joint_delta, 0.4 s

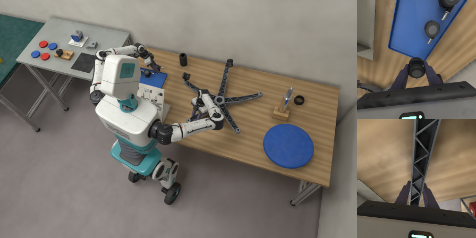R joints 75 41 -101 86 98 -77 64, 406 -200 47, -32 12 -94, -35 -94 0, 38. L joints 96 39 -122 65 -56 51 -32, 613 261 131, 18 -31 -93, 71 70 -9, 49. Torso joints 365. Base. Camera -418 -763 1806, 38 33 -87, 53 -84 -9

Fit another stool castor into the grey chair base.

R490466516475507521594490 L499493506502550506645490 B500500500
